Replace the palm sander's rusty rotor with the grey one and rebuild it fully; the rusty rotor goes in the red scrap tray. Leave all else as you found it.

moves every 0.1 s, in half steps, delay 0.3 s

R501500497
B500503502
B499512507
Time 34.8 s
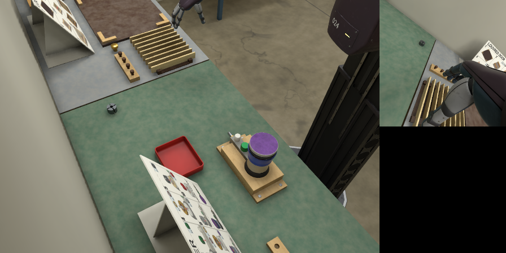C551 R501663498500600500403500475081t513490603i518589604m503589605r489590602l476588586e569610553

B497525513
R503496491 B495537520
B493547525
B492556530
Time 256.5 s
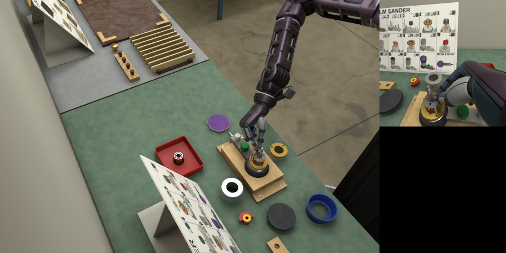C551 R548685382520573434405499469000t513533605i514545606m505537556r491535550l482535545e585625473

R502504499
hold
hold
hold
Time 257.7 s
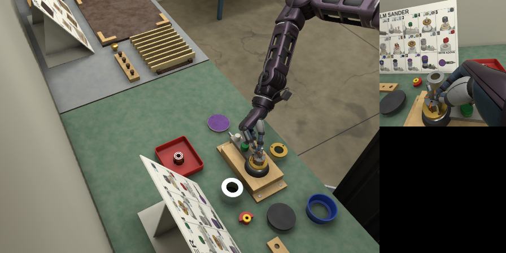C551 R548688381523565428405500469000t513533605i514545606m505537556r491535550l482535545e587629473

R500504500492500496500
hold
hold
hold
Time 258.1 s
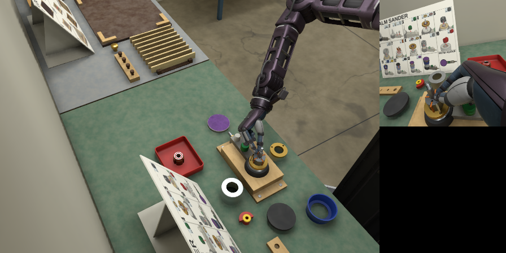C551 R548689382526559423405501469000t513533605i514545606m505537556r491535550l482535545e588632473

Rt501504499i501497499
Rt501500500i500499500
Rt500498500i500502500
Rt500496500i499504500
Rt500496500i499504500
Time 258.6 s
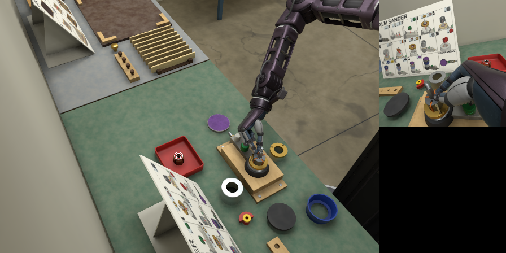C551 R548689382526559423405502469000t513533605i514545606m505537556r491535550l482535545e588631473

Ri499505500m500500501r500500501
Rt500499500i500502500m500499503r500499502l500500501
Rt500501500m500499503r500498503
R502498499m500499503l500500501
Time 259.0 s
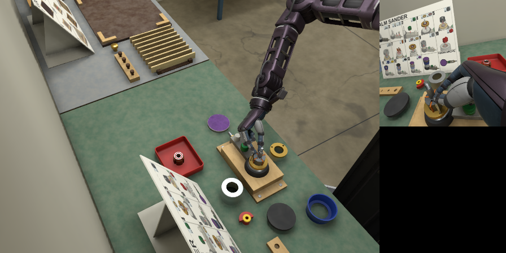C551 R548689382526559423405502469001t513530605i513548606m506537556r491535550l482535545e588631473

R501494502i500499500m500500503r500499502l500500501
R498490501503498501500t499491499i499509499r500500502l501498503
R498486501508494504500m500500502
R497484499513490506500t500492500l500499502
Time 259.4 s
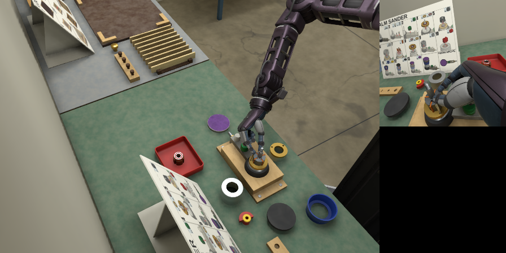C551 R548689382526559423405502469001t513529605i513550606m506536560r492533552l482535546e588631473

R498484501518488509500i500503500r500501501l500500501
R496484501520486510500l500500501
R498484501520486510500
R497484499520484510500
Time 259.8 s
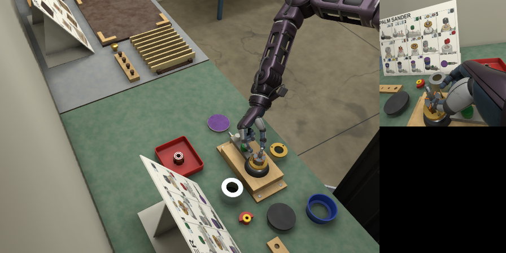C551 R547686382528565429407501464015t513520605i512559605m506536562r492533555l482533549e584624472

R497488499520486508500
R498492501
hold
hold
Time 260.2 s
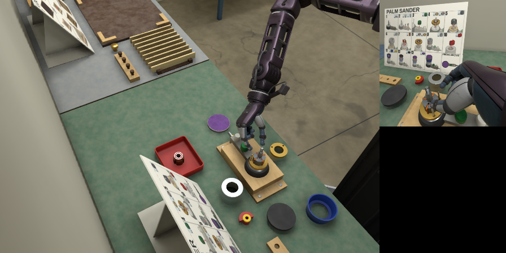C551 R547684383529574439410500456015t513520605i513559605m506536562r492534555l482533550e580616469

hold
R505498490513500506500t500496500i500504500
R507496483525500513500t500489500i500511500
R510494478533500519500e483484480
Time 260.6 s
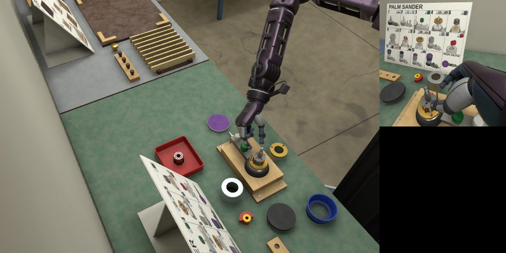C551 R547683383530576443411500454015t513520605i513559605m506536562r492534555l482533550e578612468

R512496477535500518500e484494478
R512498479535500518500e481500474
R510498480535500516500e479502469
R511502482533500517500e479508469
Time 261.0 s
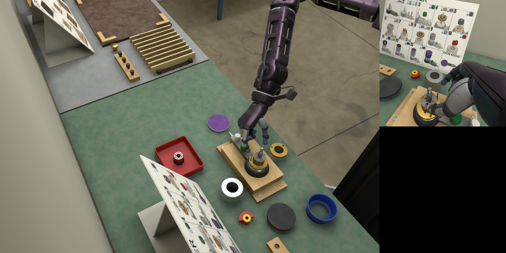C551 R548683380521588458411500455030t513510605i513569605m506536562r492534555l482533550e575609464

R509508482528500516500e476506466
R508526487518500511500
R504540492
R503544497
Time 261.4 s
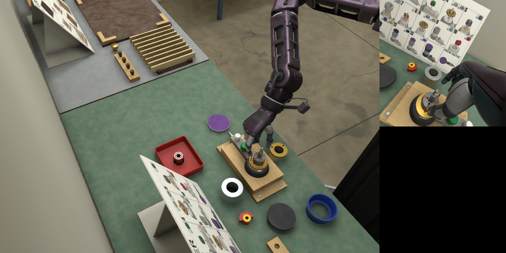C551 R549683378513596476411500455031t513509605i513570605m506536562r492534555l482533550e572610460

R502536499
R502520499
hold
hold
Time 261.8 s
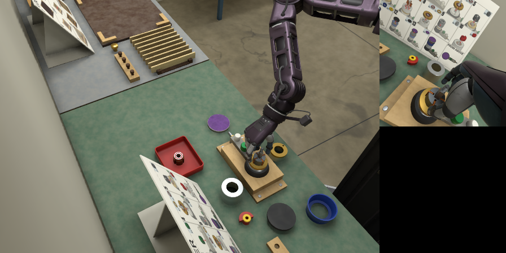C551 R549691377509598481411500455031t513509605i513570605m506536562r492534555l482533550e569613455

Rt500504499i500495500
hold
Rt500505500i500495500
Rt500504500i500495500
Rt500504500i500495500
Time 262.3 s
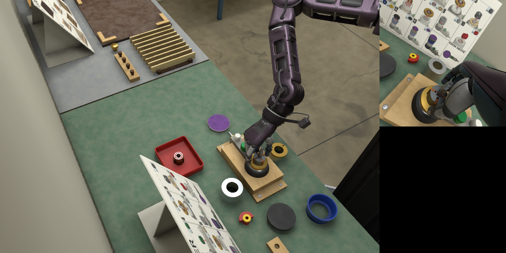C551 R549692377509598481411500455030t513510605i513569605m506536562r492534555l482533550e568615454

Rt500499500i500495500
Ri500495500
Ri500495500
Ri500495500
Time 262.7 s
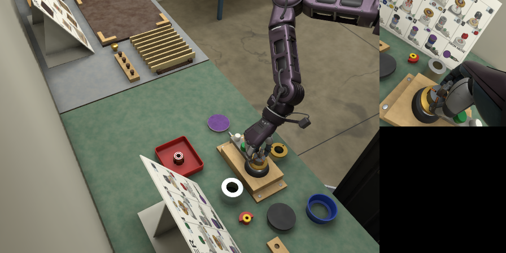C551 R549692377509598481411500455021t513515604i513561605m506536562r492534555l482533550e568615454

Rt500502500i500499500
Rt500508499i501495498m500500499r500500499l500500499
Rm500500497r500500497l500500498
Rt500507499i500494499
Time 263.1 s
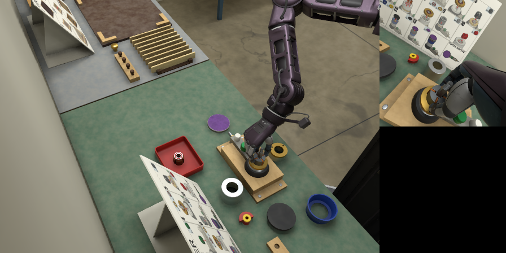C551 R549692377509598481411500455021t513513604i513557606m506536562r492534555l482533550e568615454

Ri500494499m500500497l501500498
Rm500500497r500500498l501500498
Rr500500498
hold
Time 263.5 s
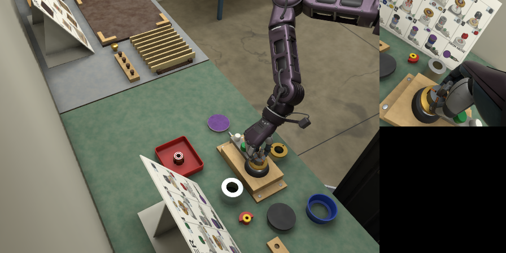C551 R549692377509598481411500455019t513515604i513557605m506536560r492534553l482533548e568615454

hold
Rt500503500i500497500
Rt499500500i500499500
Rt500498500i500502500
Rt500496500i500504500
Rt500490500i500514500m500500502r500500502l500500501
Rt500488500i500516500m500500504r500500503l500500502
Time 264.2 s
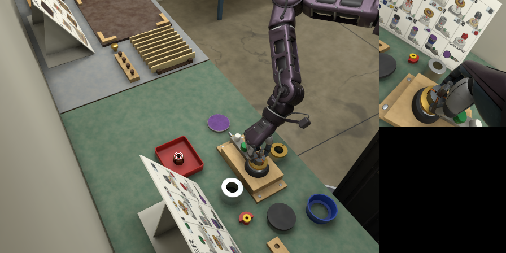C551 R549692377509598481411500455021t512514604i512558605m506536557r492534551l483533546e568615454

Rt500494500m500500504l500500502
Rm500500503r500500502l500500502
Rr500500502
Rl500500501
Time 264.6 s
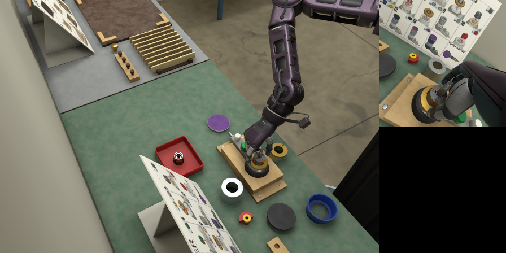C551 R549692377509598481411500455038t512504605i512572606m506536560r492534553l482533548e568615454

Rm500501501l500500501
hold
R501498497500492500500
R501498497502476499500
R501500497502464499500e506494511
R499500498500458500500
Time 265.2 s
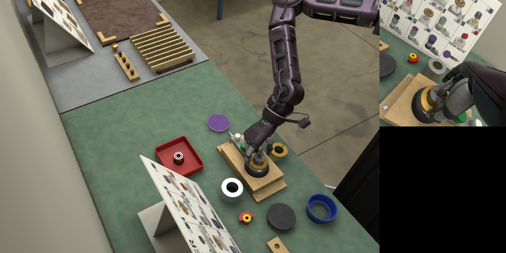C551 R549692377509598481411500455039t512504604i512575605m506537562r492534555l482533550e568615454

R502500499500456500500e504496507
R501498497500456500500e501492504
R503498497500456500500
R501500497500458500500e488472481
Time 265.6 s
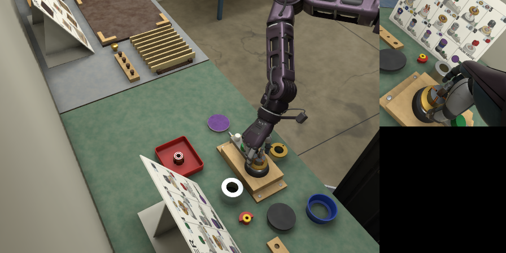C551 R549692377514598484424500435039t512504604i512575605m506537562r492534555l482533550e569614455

R501498497500460500500
R501500497500464500500
R499498496501470502500e488480475
R497498497501472502500
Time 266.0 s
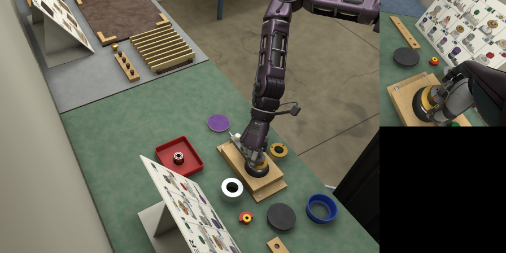C551 R550692377519598489448501415039t512504604i512575605m506537562r492534555l482533550e567608452

R506500500500464500500
R506498500498458501500
R506498498500456500500
R503498495500456500500
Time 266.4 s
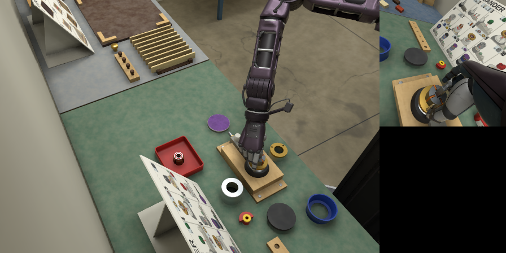C551 R549692376519598493463500407039t512504604i512575605m506537562r492534555l482533550e566606449

R503498495500456500500
R503500497500456500500
R503500497500456500500
R503500497500458500500
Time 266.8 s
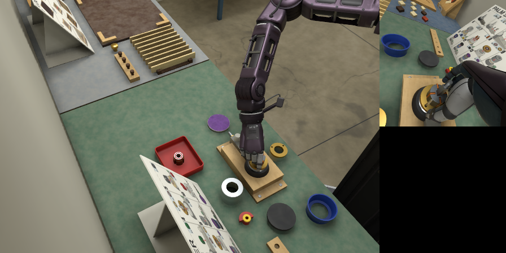C551 R549692377521598498491500400039t512504604i512575605m506537562r492534555l482533550e567615451

R503498495500458500500
R503498497500458500500t500510500i500490500
R503498497501458502500t501504500i501496500e488504468
R504500499501464502500i500498500
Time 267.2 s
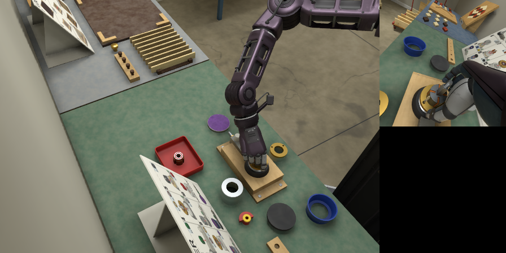C551 R550692376520598505523500403039t512504604i512575605m506537562r492534555l482533550e565619445

R502498499500478500500t500503500i500496500
R502498499t500503500
Rt500504500
Rt500504500i500495500
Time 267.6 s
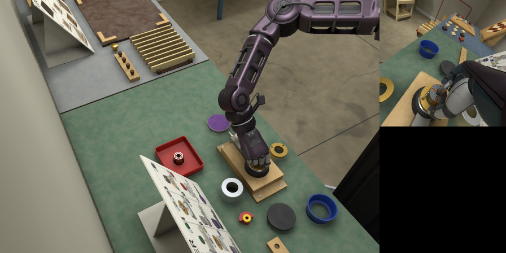C551 R550692376518598509544500410032t513509605i513570606m506537562r492534555l482533550e563620440

Rt500504500i500494500
Rt500504500i500494500
Rt500504500i500494500
Rt500499500i500494500
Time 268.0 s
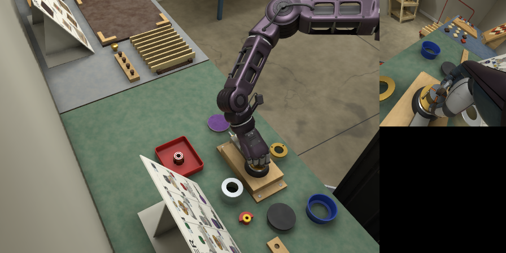C551 R550692376518598509546499411024t513514605i512563606m506537562r492534555l482533550e563620439

Rt500502499i501497499
Rt500507499i501493498m500500498r500500499l500500499
Rt500507499m500500497r500500497l500500498
Rt500507500i500494499
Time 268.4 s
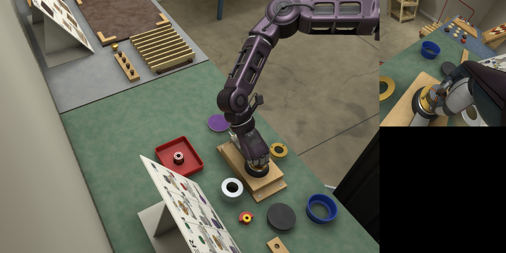C551 R550692376518598509546500411020t513515605i512557606m506537562r492534555l482533550e563620439

Rm500500497l501500498
Ri501493499r500500498l501501498
Rm500500497
hold
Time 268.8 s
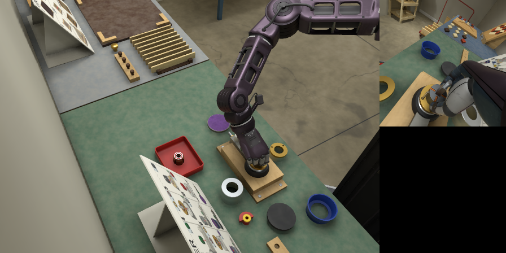C551 R550692376518598509546500411019t513516605i512558605m506537559r492534552l482533548e563620439

Rt501505499i501494499r500501499l500500499
Rt500502500i500498500m500500501r500501500
Rt500499500i500501500r500500501l500500501
Rt500497500i500503500l500500501
Rt500495500i500505500
Rt500492499i500510499m500500502r500500501l500500501
Rt500497499i500507499m500500503r500500502
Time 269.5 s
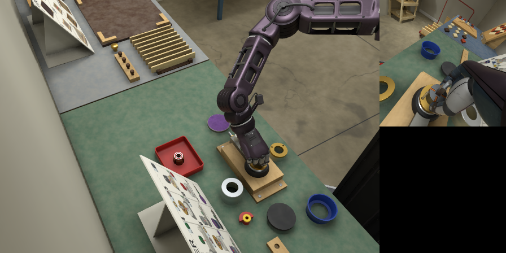C551 R550692376518598509546500411021t513515605i512559606m506537557r492534551l482534546e563620439

Rm499500504l500500501
R504494499500502500500t500502500r500500502l500500501
R502456499501514502500l500500501
R500414500501528502500t500502500i500499500r500500502l500499502e510450545
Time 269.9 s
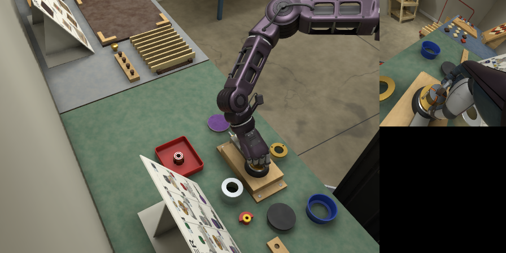C551 R550692376518598509546500411031t512509604i512568605m506537560r492534553l482534547e563620439

R485404505500538500500t500506500i500494500r499500500e514444550
R469424508499542498500t500502500i500498500r500500501
R447460511499542498500t500504500i500496500r500500499
R428482512500542500500t500499500i500501500r500500501
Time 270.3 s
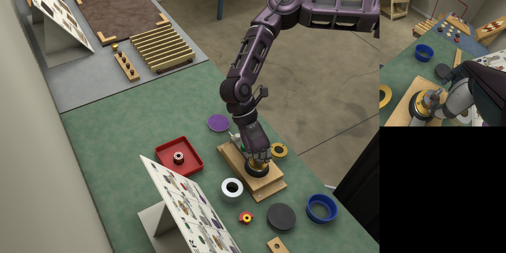C551 R549680377519598506532500405027t513512604i512566605m505537562r492534555l482533550e564613446

R419496515500544500500
R419500515500544500500
R421500517501544502500
R421500517501542502500
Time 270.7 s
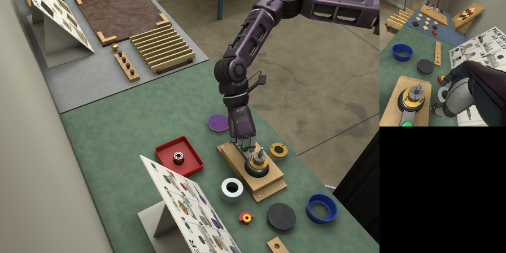C551 R538675379521598501508500400024t513514604i513565605m505537562r492534555l482533550e565611448

R421498515501542502500e493500483
R421498515501542502500e488498476
R421498515501544502500
R425502516500544500500
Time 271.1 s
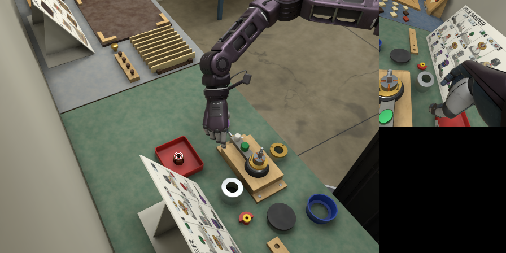C551 R520675382520598495475500403026t513513604i513565605m505537562r492534556l482533550e564612446

R429508514500544500500
R435514513503544501500
R442522510503544501500
R449534510501544502500
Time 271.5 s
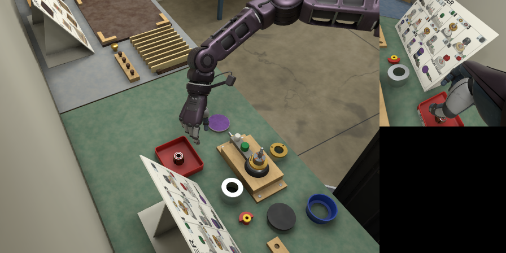C551 R507675385519598490452500412026t513513604i513565605m505537562r492534556l482533550e563612442

R457558510501542502500
R465578509501540502500
R480594504501538502500
R492598501501534502500
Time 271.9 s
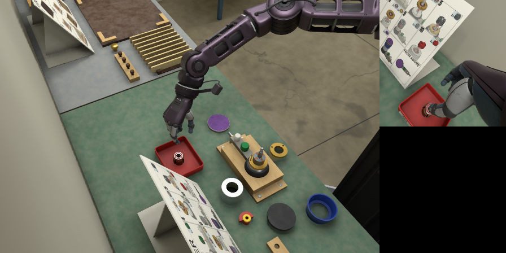C551 R495680387515598485429500430026t513513604i513565605m505537562r492534556l482533550e561615437

R502568499501522502500
R504532499
hold
hold
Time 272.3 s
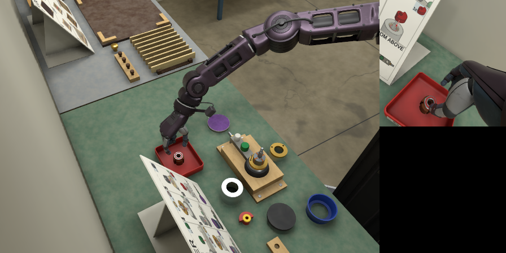C551 R491699388511598482414500450026t513513604i513565605m505537562r492534556l482533550e562627429

hold
hold
R504498499e499492496
Re499490496
R504496499
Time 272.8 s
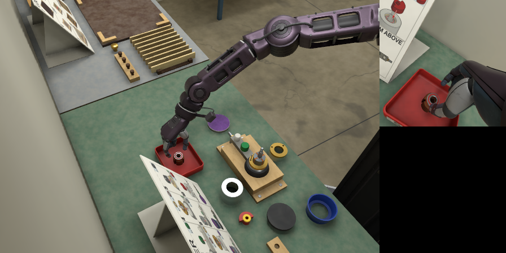C551 R491700388510598482413500451026t513513604i513565605m505537562r492534556l482533550e562628429

hold
hold
R504498501
hold
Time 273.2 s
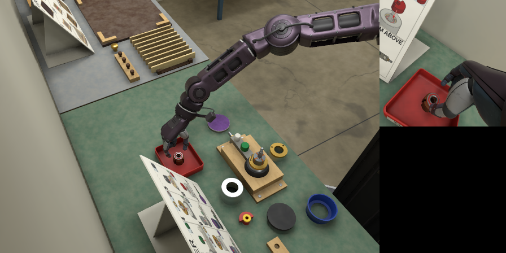C551 R491700388510598482413500451026t513513604i513565605m505537562r492534556l482533550e561626428

R504506501
R504520501500502500500
R506532498
R505528496
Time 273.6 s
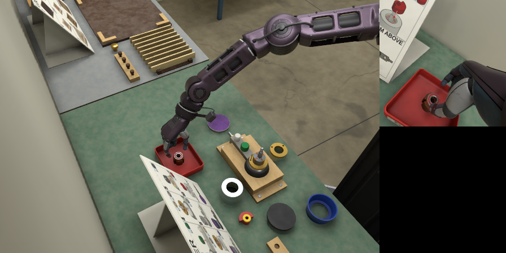C551 R491700388510598482413500451026t513513604i513565605m505537562r492534556l482533550e561626428

R504520499
hold
hold
hold
